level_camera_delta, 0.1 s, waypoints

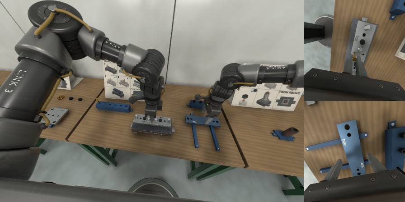R 323 506 361, 0 100 0, 14 0 99, 76. L 1 431 303, 0 100 0, 14 0 99, 11. Base. Camera 578, 0 72 70, 100 0 0

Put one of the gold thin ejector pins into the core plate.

R500500500500500500500 L500509500500500499498 B500500500
